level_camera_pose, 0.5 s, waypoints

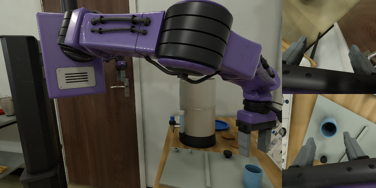R 326 268 450, -1 100 0, -96 -1 -27, 62. L -140 86 1110, 0 100 0, -37 0 93, 94. Base. Camera 398, -1 17 98, 100 6 0
R582567362499600500404499473062 L465521527500600500463500593094 B500500500

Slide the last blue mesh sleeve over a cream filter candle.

R582583362500600500404500473062 L465521528
